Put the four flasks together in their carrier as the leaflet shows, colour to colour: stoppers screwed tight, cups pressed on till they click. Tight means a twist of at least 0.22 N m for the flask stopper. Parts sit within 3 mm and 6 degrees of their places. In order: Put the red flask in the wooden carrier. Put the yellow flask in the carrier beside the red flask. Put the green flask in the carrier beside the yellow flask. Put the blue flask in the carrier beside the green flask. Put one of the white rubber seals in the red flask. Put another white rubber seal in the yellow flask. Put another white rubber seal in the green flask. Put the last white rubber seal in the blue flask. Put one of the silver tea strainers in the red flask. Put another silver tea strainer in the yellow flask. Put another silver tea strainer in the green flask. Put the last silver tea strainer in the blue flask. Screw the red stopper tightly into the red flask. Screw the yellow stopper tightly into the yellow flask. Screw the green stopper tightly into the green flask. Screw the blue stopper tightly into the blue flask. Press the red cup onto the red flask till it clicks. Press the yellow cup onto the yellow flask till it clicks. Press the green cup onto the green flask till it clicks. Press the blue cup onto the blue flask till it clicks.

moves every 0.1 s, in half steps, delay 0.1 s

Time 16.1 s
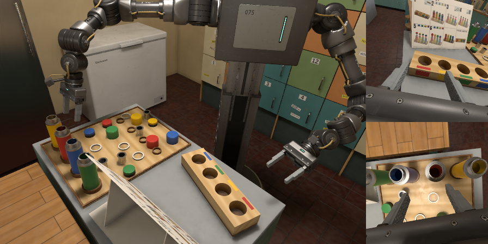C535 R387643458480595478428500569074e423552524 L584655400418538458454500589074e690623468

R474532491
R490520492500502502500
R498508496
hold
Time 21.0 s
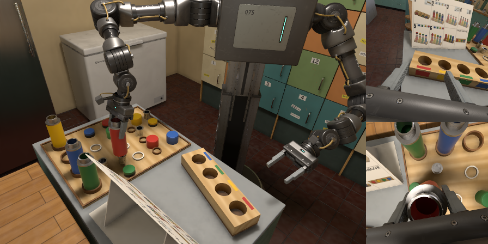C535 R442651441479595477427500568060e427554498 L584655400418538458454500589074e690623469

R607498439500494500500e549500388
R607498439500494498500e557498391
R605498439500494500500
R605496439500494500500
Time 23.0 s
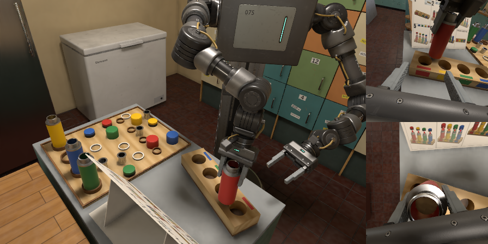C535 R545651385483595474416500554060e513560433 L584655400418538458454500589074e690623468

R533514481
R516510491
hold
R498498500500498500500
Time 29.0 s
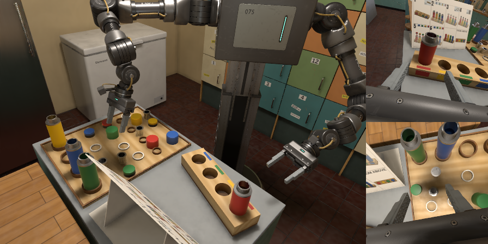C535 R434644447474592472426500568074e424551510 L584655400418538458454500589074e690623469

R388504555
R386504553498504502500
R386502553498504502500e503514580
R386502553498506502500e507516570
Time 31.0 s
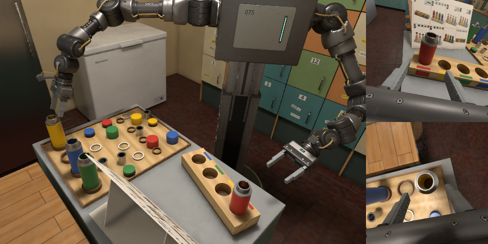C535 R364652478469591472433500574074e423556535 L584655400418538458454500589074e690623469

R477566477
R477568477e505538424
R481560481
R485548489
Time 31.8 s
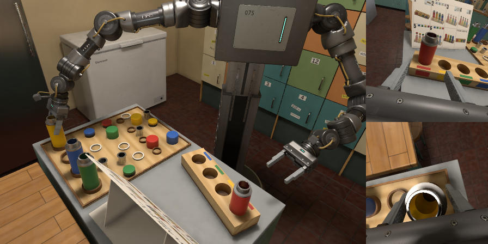C535 R358669472469591471432500574074e424566516 L584655400418538458454500589074e690623468

R500498500500500500460
R500498500500500500460
R500500500500500500460
hold
R500500500500500500460
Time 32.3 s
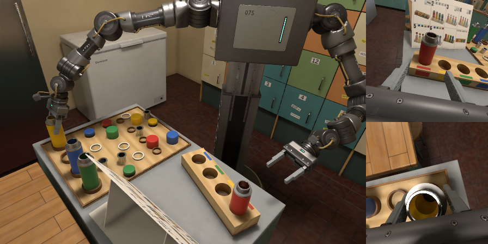C535 R358669472469591471432500574060e424566516 L584655400418538458454500589074e690623468

R500500500500500500490
R500498500500500500490
R500484500500500500490
R500464502
R500440502
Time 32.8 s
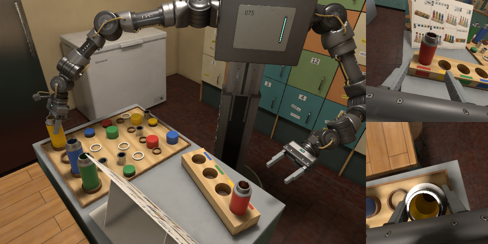C535 R358669472469591471432500574060e424566516 L584655400418538458454500589074e690623468

R502424502
R502426500
R502438500
R500464500
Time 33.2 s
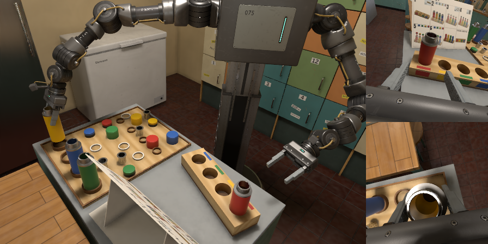C535 R358655472469591471433500574060e423557525 L584655400418537458454500589074e690623468

R500486500
hold
hold
hold
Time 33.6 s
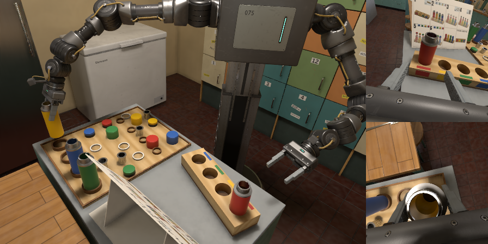C535 R358652472469591471432500574060e423557526 L584655400418538458454500589074e690623468

R518496493
R539496484500498500500
R567494475500496500500
R589494470500494500500
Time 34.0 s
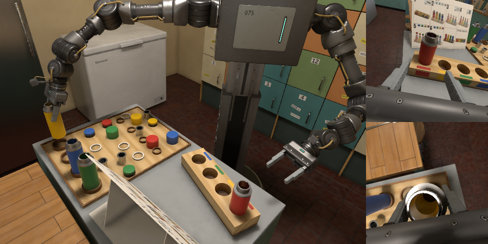C535 R364652470469591471432500573060e423556529 L584655400418538458454500589074e690623468

R607494463500494500500
R616494459500492500500
R620496457500490498500
R618496457500490498500
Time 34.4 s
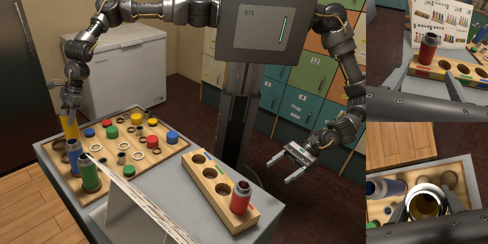C535 R386651462470590470428499570060e423555534 L584655400418538458454500589074e690623468

R618498457500490498500
R620496457500490500500
R618498459500490500500
R618498457500490498500
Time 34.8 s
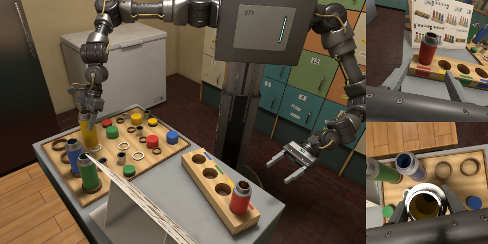C535 R409650454472590468424500565060e423555530 L584655400418538458454500589074e690623468

R618498459500490498500
R618496457500488500500
R620498459500488500500
R620500457500488500500e510504411
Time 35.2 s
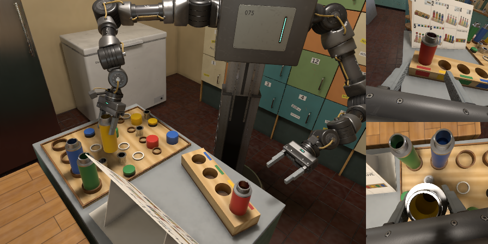C535 R431650446475590466419500559060e423557518 L584655400418538458454500589074e690623468

R620500457500488498500e518502401
R618498455500488500500e525504391 Le500496498
R618498457502490500500
R620496455500490500500
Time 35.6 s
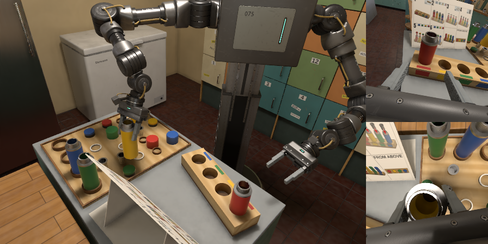C535 R454650437477590464415500553060e428558497 L584654399418538458454500589074e690623468

R618500457500488500500
R616498455500488500500
R616498453500488500500e577502381
R618498451500490500500
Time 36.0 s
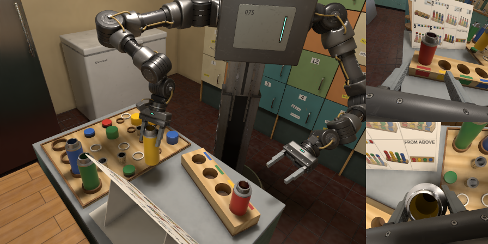C535 R477650428480590462411500546060e439560475 L584655400418538458454500589074e690623468

R616498451500490500500
R618498453502490500500e600492396
R616498453500490500500e606482403
R616496451500490500500e608486415
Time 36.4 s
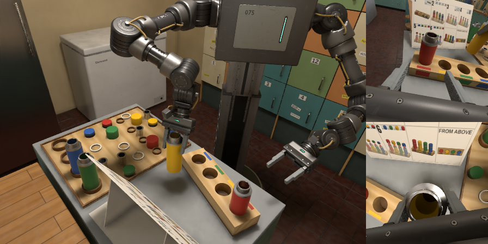C535 R500650418483591461408500540060e458558454 L584655400418538458454500589074e690623468

R616498451500490500500e605492427
R614498453500490500500e613480435
R614500453500492500500e614480441
R612500453500492498500e604490455
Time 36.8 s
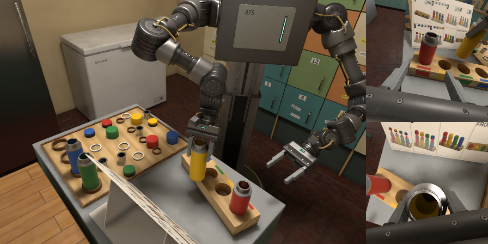C535 R522650409485591461406499534060e481556440 L584655400418538458454500589074e690623468

R600504458500494498500
R583508464498494500500
R555514478
R535514486
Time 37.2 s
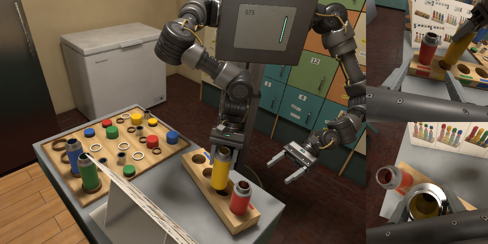C535 R539652402486591460405499531060e496558436 L584655400418538458454500589074e690623468

R516510493
hold
hold
hold
hold
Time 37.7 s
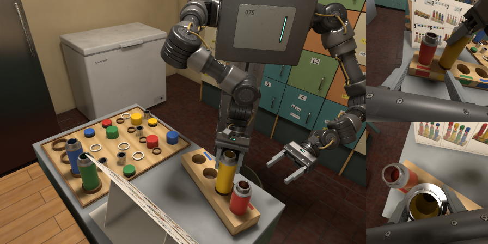C535 R541653401487590460405500531060e498559435 L584655400418538458454500589074e690623468

R496506502498500494500
R490512504497500488500
R486518507497500486500
R490518504495500488500
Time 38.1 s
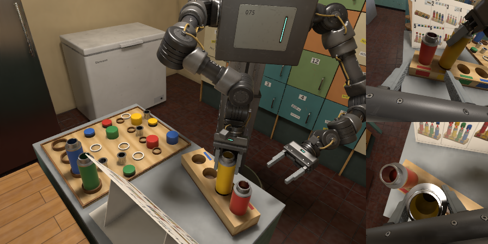C535 R539656401492591458405505531060e493561437 L584655400418538458454500589074e690623468

R498514502498500492500
R504508498
R508510500
R506520500
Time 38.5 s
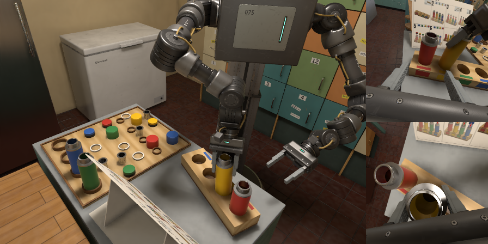C535 R539658401494590458405508531060e491563438 L584655400418538458454500589074e690623468

R508530500500500504500
R510534498502500510500
R510534498503500512500
R508528500502500510500
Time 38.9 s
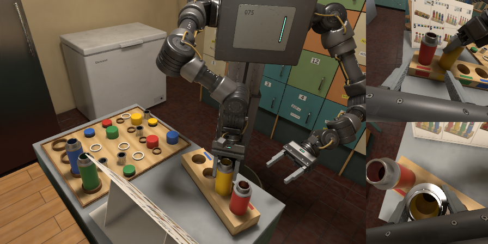C535 R540665401489591459405502531060e497568437 L584655400418538458454500589074e690623468

R504520500
R500512502
R498506502
hold
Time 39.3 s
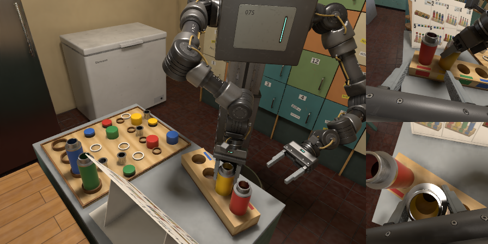C535 R541668401487590459405500531060e499570437 L584655400418538458454500589074e690623468

hold
R500502500500500500514
hold
hold
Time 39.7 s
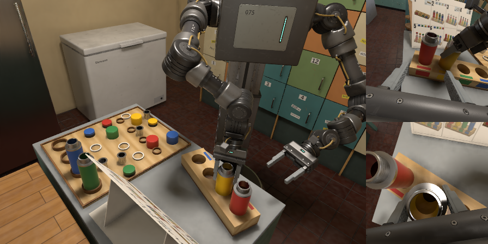C535 R541668401487590459405500531074e499570437 L584655400418538458454500589074e690623468

hold
R500496502
R502482508
R507464516
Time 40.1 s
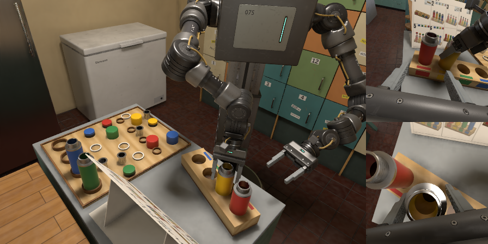C535 R541667401487590459405500531074e499570437 L584655400418538458454500589074e690623468

R509440526e504454492
R510422536e504438490
R498412538e506414492
R482420539502504502500e502404494 Le500500498
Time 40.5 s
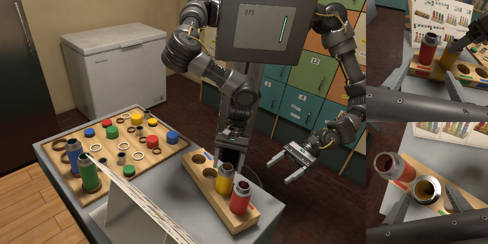C535 R542653407488590459405501531074e499559435 L584655400418538458454500589074e690623468

R445434534502508502500e478408503
R411452530502510502500e437434517
R387470523502512500500e405458528
R381482517502514500500e399476534
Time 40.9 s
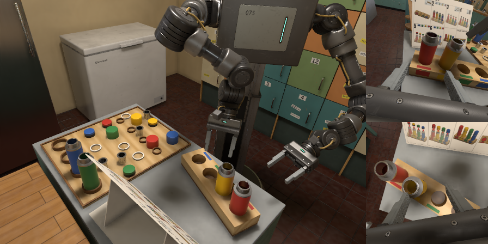C535 R528643413485590460407500536074e489545438 L584655400417537458454500589074e690623468

R378492513500514500500e396484543
R380492513500514500500e390502551
R380496513500516500500
R382498513500516500500
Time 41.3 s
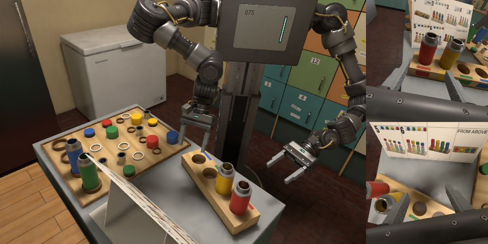C535 R505641416481591462411500545074e468544447 L584655400418538458454500589074e690623468

R378500513500516500500
R378500513500516500500
R380502513500516500500
R382502513500516500500e427498575
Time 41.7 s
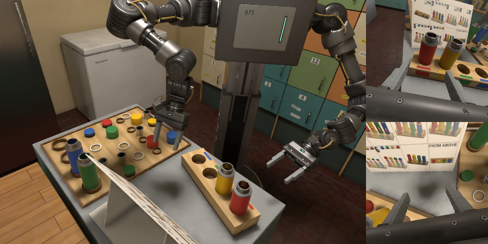C535 R481642418477591465416500554074e450545462 L584655400418538458454500589074e690623468

R383500515500516500500e429508581
R383498515500516500500e434516585
R379500515500516500500e438524587
R378498509498516502500e453510576
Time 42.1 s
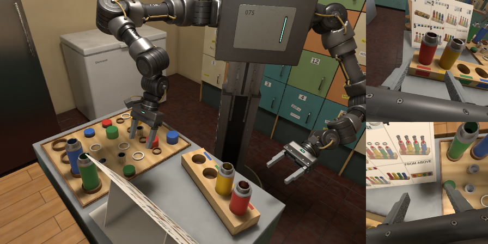C535 R458642421474591468422500563074e437547478 L584655400418538458454500589074e690623468

R378498505500516502500
R382500501500514500500
R386504495500512500500
R392512493498512500500
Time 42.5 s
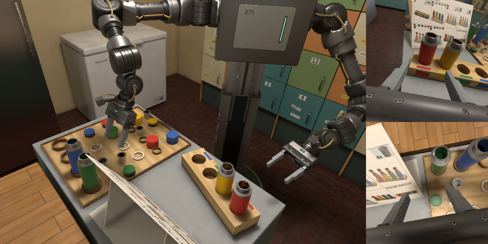C535 R435642421471591470429500570074e430549490 L584655400418538458454500589074e690623468

R409522490
R431532487500506500500
R459532488500504502500
R480526489
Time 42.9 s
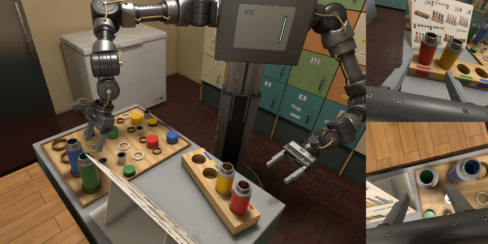C535 R420647419469591472432500574074e430552490 L584655400418538458454500589074e690623468

R494514494
hold
hold
hold
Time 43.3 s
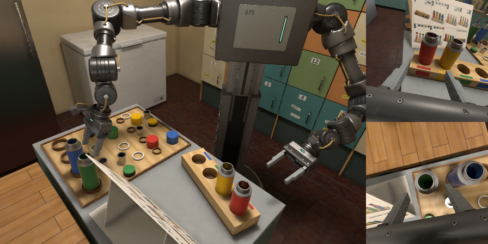C535 R420649419469591472432500574074e431553489 L584655400418538458454500589074e690623468

hold
R496516494e504502490
R489534488e509510480
R481554483
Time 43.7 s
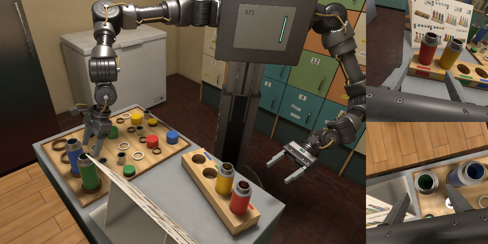C535 R419652418469591471433500574074e431554488 L584655400418538458454500589074e690622468

R477566479
R477568479
R481560483
R485546487
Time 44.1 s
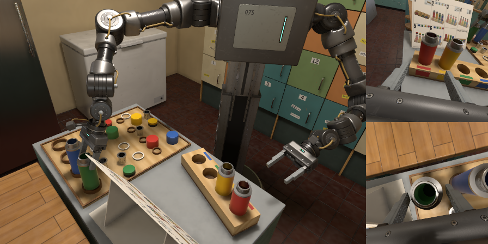C535 R414664414469591472433500574074e435561481 L584655400418538458454500589074e690623468

R489534488
R494518494
hold
hold
